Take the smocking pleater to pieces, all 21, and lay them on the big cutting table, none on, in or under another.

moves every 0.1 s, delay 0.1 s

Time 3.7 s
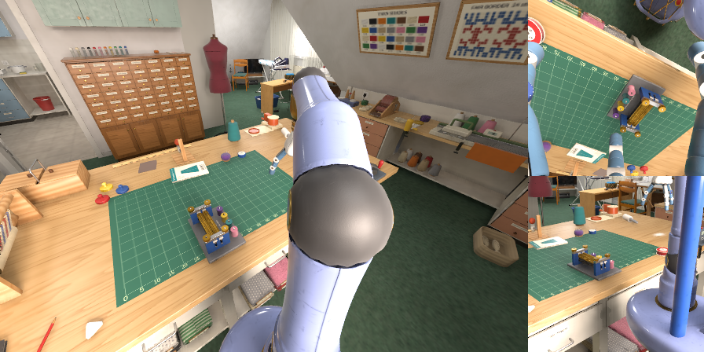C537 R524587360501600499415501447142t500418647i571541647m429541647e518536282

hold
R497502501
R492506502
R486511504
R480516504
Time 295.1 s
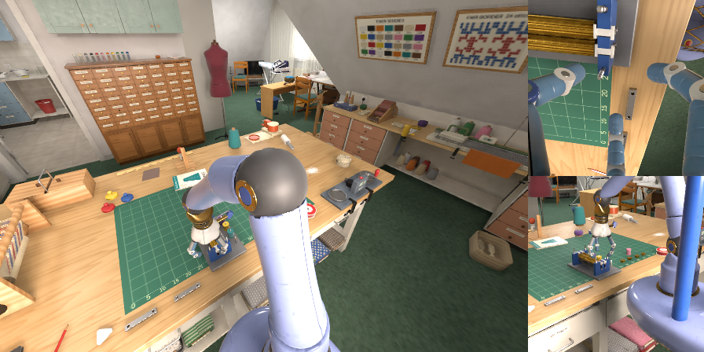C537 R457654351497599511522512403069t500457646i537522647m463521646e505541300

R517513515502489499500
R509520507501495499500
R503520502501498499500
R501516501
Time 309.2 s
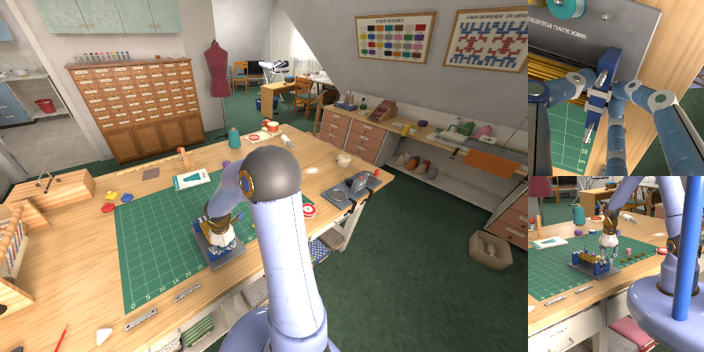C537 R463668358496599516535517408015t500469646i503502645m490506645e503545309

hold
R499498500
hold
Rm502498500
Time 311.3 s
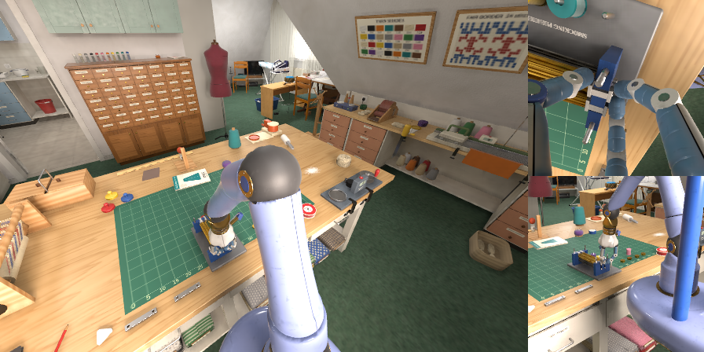C537 R463668358495599516535517408024t500464646i507504645m486509646e503545309

Rt500481500i529516501m477512500
Rt500488500i524514500m483509500
Rt500496500i515509500m491505500
Rt500502500
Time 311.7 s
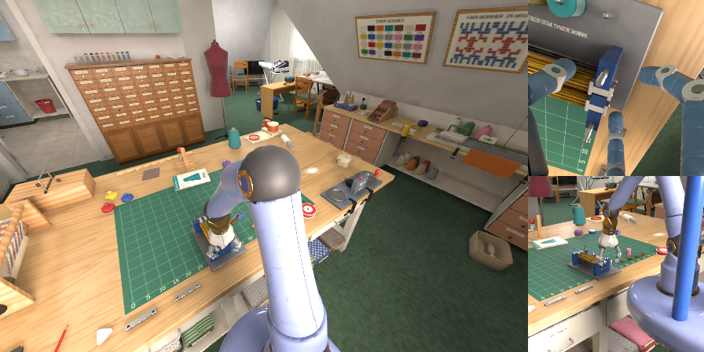C537 R463668358495599516535517408073t500447646i535520646m464521646e503545309

Rt500504500
Rt500505500
Rt500505500
Rt500505500
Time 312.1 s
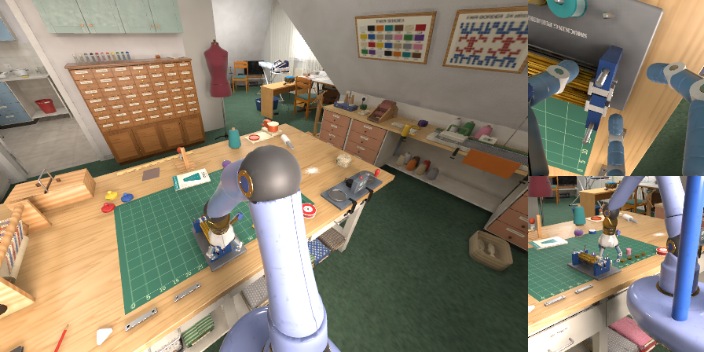C537 R463668358495599516535517408072t500452646i537521646m463521646e503545309

Rt500505500
Rt500503500
hold
hold
R500500500500498500500
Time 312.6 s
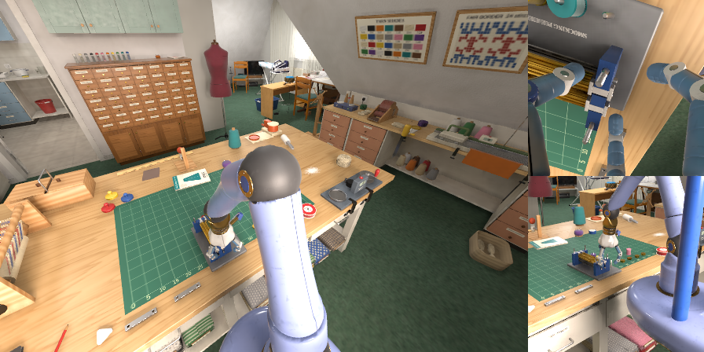C537 R463668358495599516535517408070t500457646i537521646m463521646e503545309

R500500500500495500500
R500500499500494500500
R500500499500495500500
R500500500500497500500
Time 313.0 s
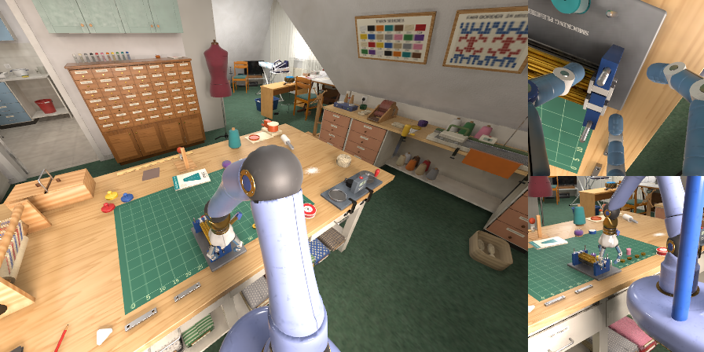C537 R463668357494599516541517411070t500457646i537521646m463521646e503545309

hold
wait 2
Rt500505500i496498500m504498500
hold
Rt500505500i496498500
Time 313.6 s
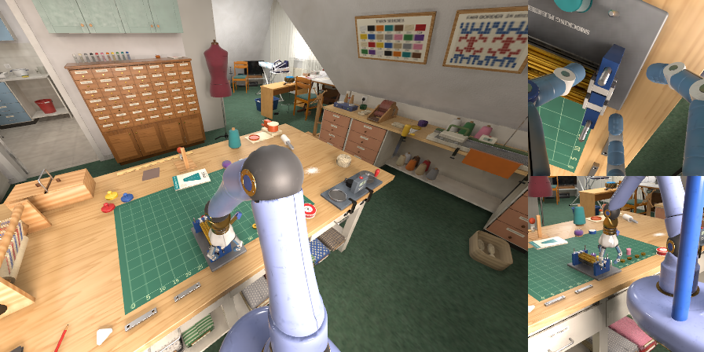C537 R463668358494599516542517411065t500459647i535520646m465520646e504546309

Rt500505500i496497500m504498500
Rt500505500i496497500m504498500
Rt500505500i496497500
R500501499t500505500i496498500m504498500
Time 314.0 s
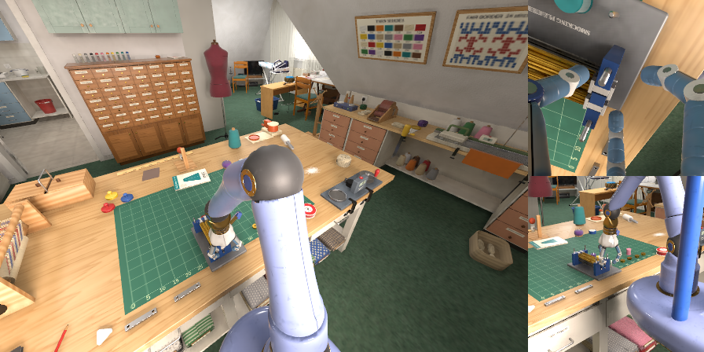C537 R463668358494598516542517411056t500462647i531517646m469518646e504545309

Rt500506499i496498500m504498500
Ri496498500
Rt500506499i496498500m504498500
Ri496498500m503498500
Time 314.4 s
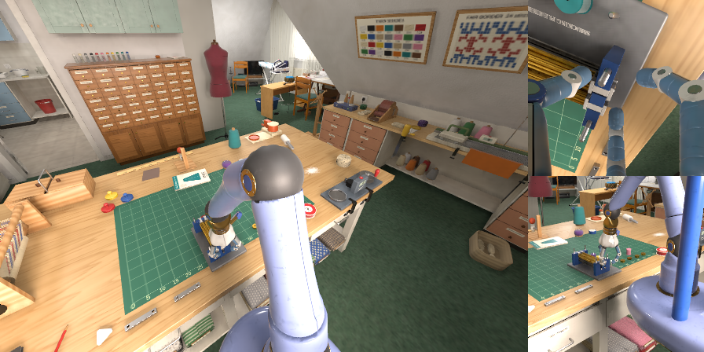C537 R463668358494598517542518411049t500464647i526515646m473516646e504545309

Rt500505500i496498500m503498500
Rt500505500i496498500m503498500
Rt500505500i496498500m503498500
Rt500506499i496498500m503498500
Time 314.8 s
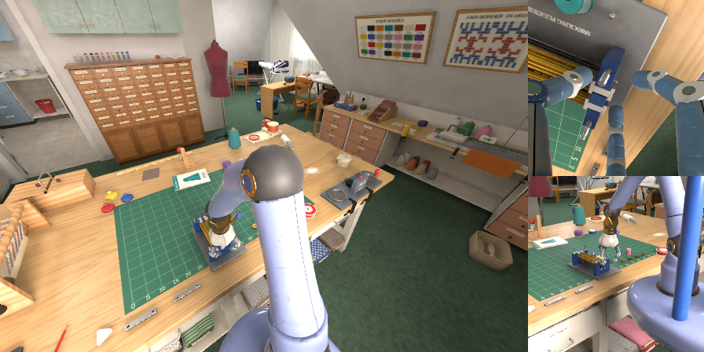C537 R463668358494598517542518411042t500465647i522513646m476514646e503545309

Rt500507499i496498500m503498500
Ri496498500m503498500
Ri496497500m503498500
Rt500502499i496497500m503498500
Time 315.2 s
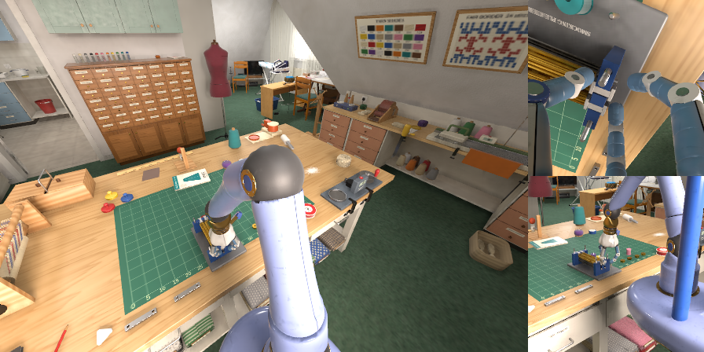C537 R463668358494598517542518411035t500467647i518510646m480512646e503545309

Ri496497500m503498500
Ri496498500m503498500
Rt500501499i496498500m504498500
Rt500501500i496498500
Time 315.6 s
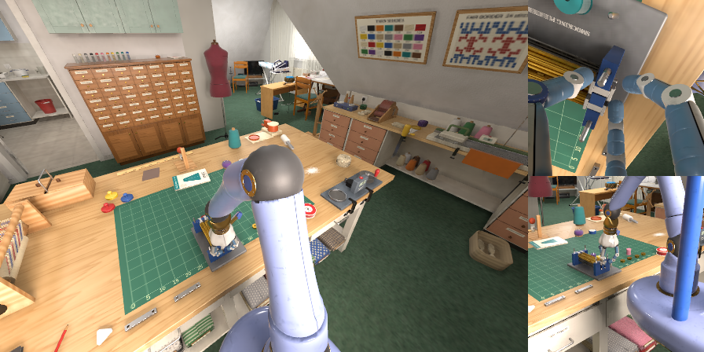C537 R463668358494598517542518411030t500466647i513508647m483510646e503545309

Rt500501500i496498500m504498500
Rt500501500i496497500m504498500
Rt500501500i496497500
Ri495497500m504498500
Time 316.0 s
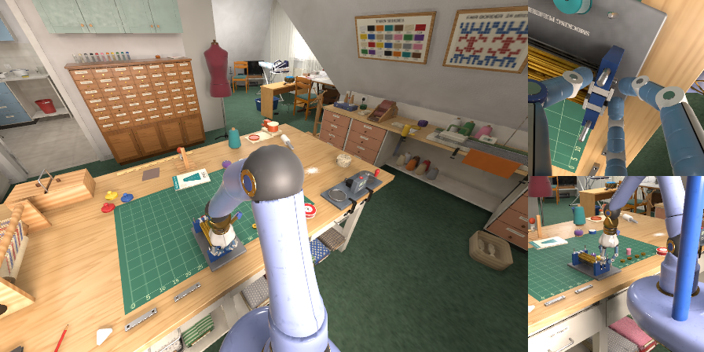C537 R463668358494598517542518411024t500465647i509505647m487508646e503545309

Ri495498500m504498500
Ri496498500m504497500
Rm504497500
Rt500501500i499499499m504497500
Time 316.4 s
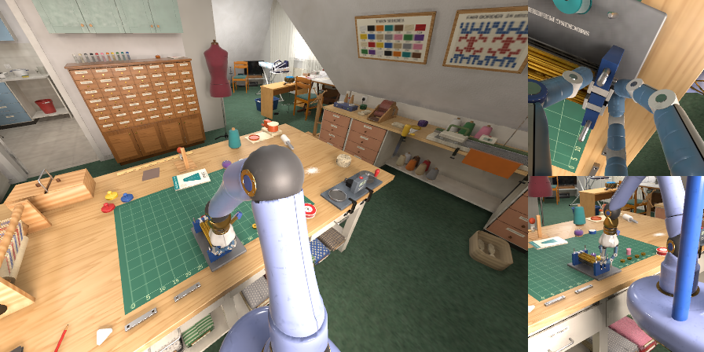C537 R463668358494598517542518411019t500465647i505503647m491506647e503545309

Rm505497500
Rt500501500m505496499
Rt500504499i494497497m505497497
Rt500506498i492496496m507496495
R499501500
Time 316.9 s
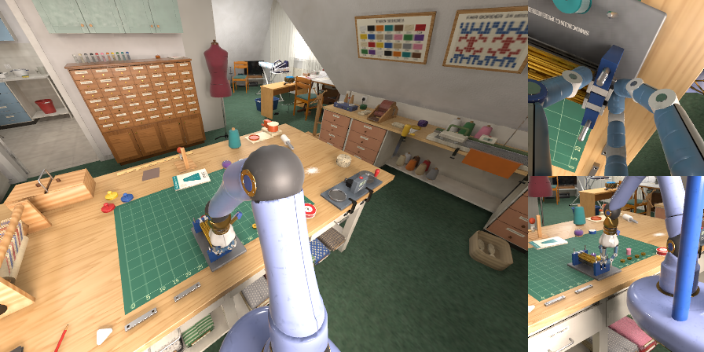C537 R463668358494598517542517411018t500465647i505502647m492505648e503545309

R499500500
Rt500506499
R499499500
R499498500
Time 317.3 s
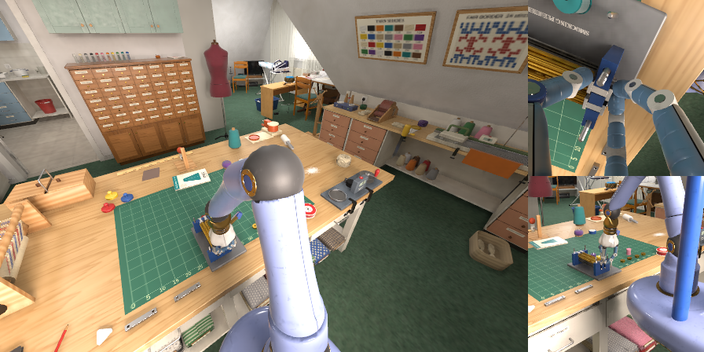C537 R463668358494599516542517411017t500466646i504502647m492505648e504545309

R499498500500499500500
R500498500
R500498500
R500498500t500503499i494497497m506496497
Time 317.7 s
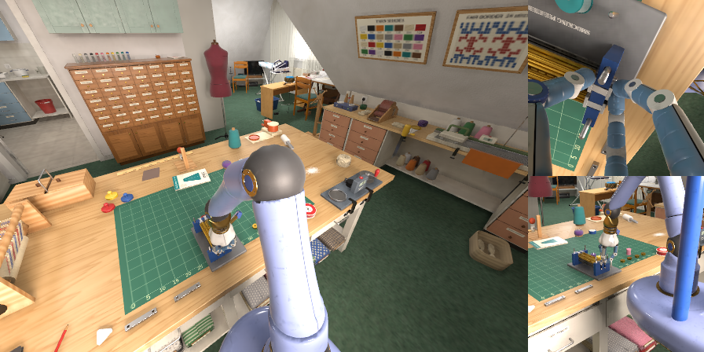C537 R463667358494598516542517411014t500469646i504502647m492505647e504545309

Rm505497497
R500499500
Rt500501500i493497497m506497497
hold
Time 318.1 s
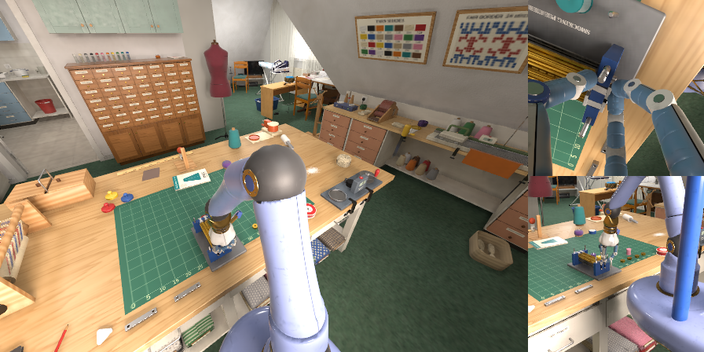C537 R463667358494599516543517411012t500470645i504501647m492504647e504545308

Rt500501500m507496497
Rt500502500i492497496
Rm508496496
hold
Rt500501500i495499497m505498497
Rt500496500i508507500m493505499
Rt500493501i523515501m480512500
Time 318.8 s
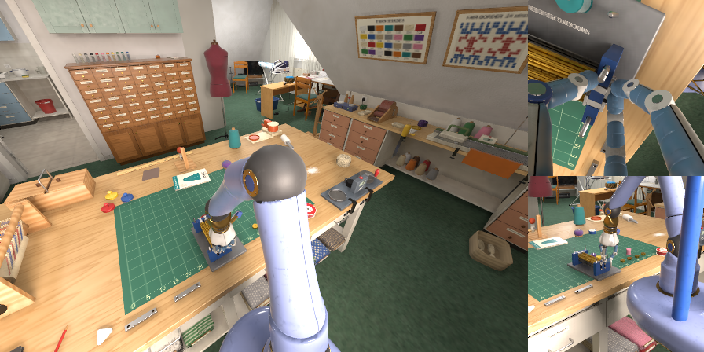C537 R463667358494599516543517411011t500472646i504501647m492504647e504545308

Rt500491501i527517500m476514500
Rt500494501
hold
hold
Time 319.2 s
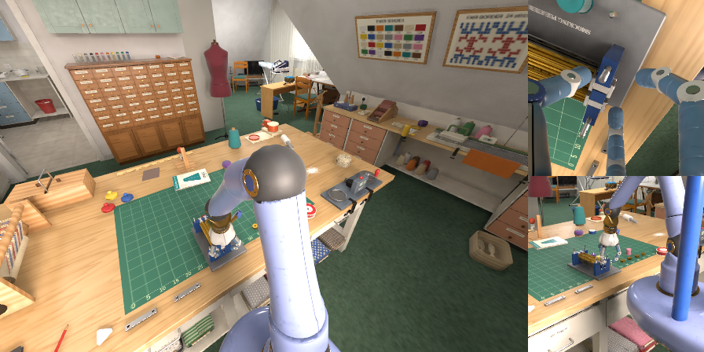C537 R463667358494598516543517411055t500463647i530517647m469517647e504545308

Ri502501500
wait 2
R500497500500501500500
R499493500
R499489500500502501500
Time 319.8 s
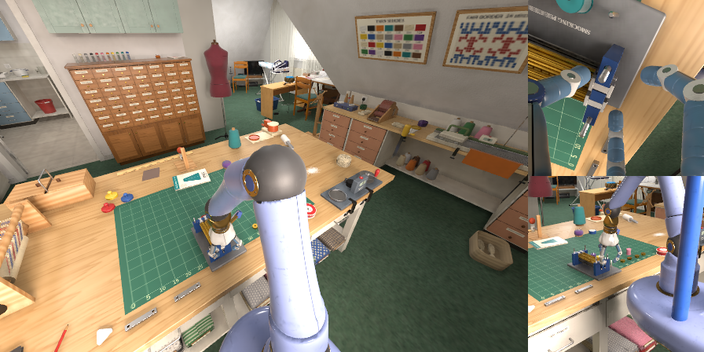C537 R463666358494598516542517411057t500463647i531518647m468518647e505544307

R500485500499504501500
R500480501499506501500
R500479501499507501500
R500484500499510501500
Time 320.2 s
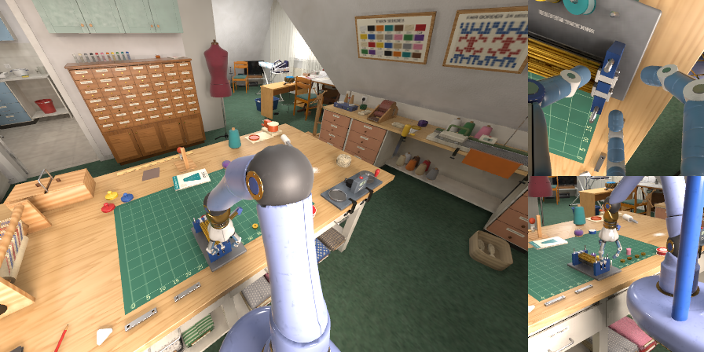C537 R463659358494599516536517408057t500463647i531518647m468518647e507542303

R500492500499513502500
R499497501499516503500
R499499502499517503500
R499500502499518503500
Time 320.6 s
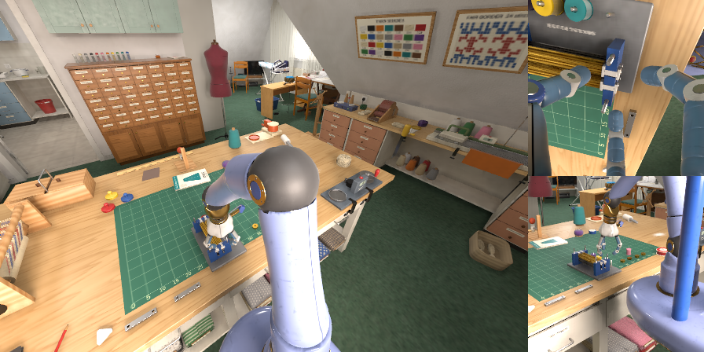C537 R462655358494599516515517403057t500463647i532518647m468518647e506541301

R499500502499519503500
R499500501499519503500
R499500501499519503500
R498500501498519504500
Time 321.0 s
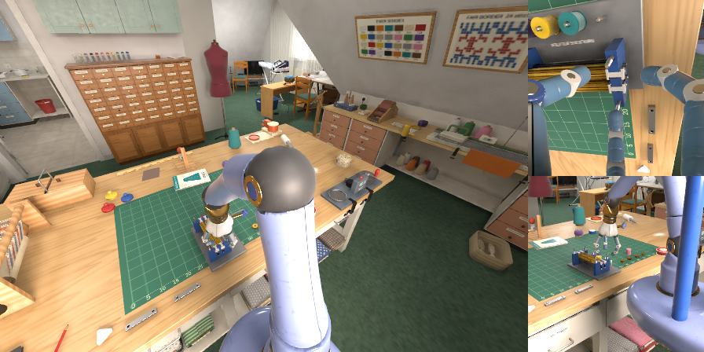C537 R462656358494598516487515402057t500463647i532518647m468518647e505542301

R499500502498519504500
R499500501499519503500
R499500501499519503500
R499500501499518504500
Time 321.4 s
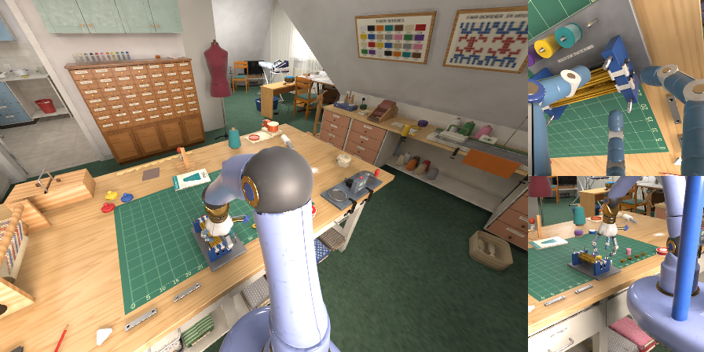C537 R461656359493598516459512410057t500463647i532518647m468518647e504542301

R499501501498518504500
R499500501498519503500
R498500502499519503500
R498500502499519504500
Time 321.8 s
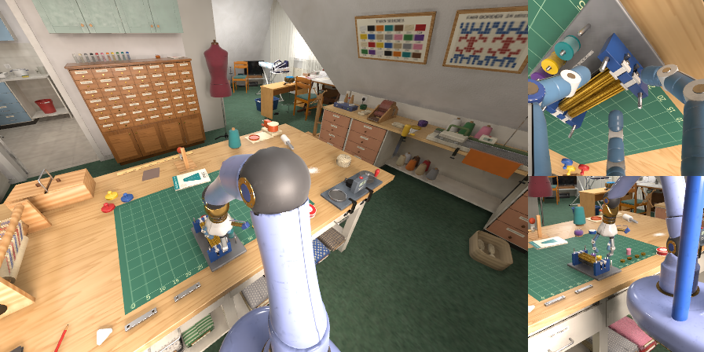C537 R460656359492598515438507422057t500463647i532518647m468518647e504542301

R499500502498519504500
R499500502498519503500
R498500501498518503500
R499499501499519504500
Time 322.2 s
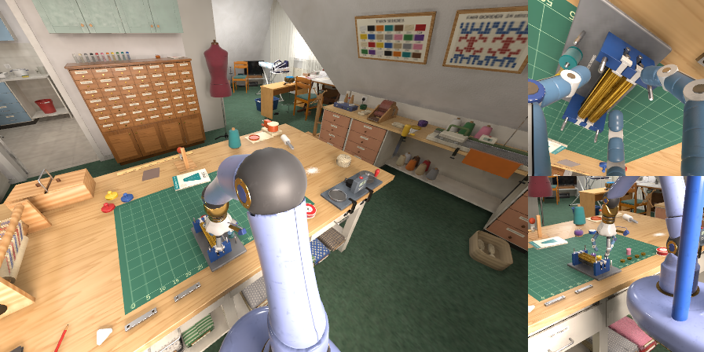C537 R459656360492598515416501446057t500463647i532518647m468518647e502542301

R499499501499519504500
R499500501498519504500
R499500501498518504500
R499500502498518504500
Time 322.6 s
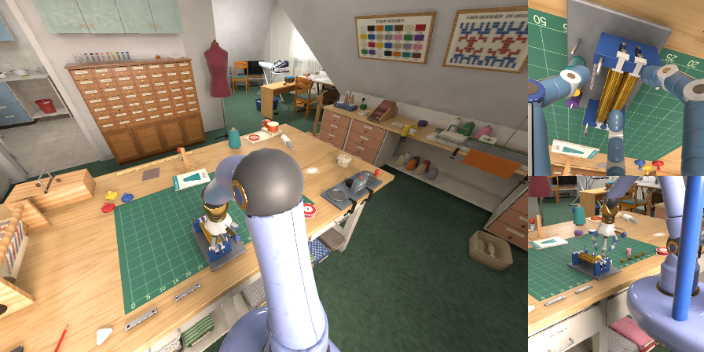C537 R458656361490598516404495471057t500463647i532518647m468518647e501542300

R499499501498519503500
R498500501498519503500
R499500501498519504500
R499500501498518504500
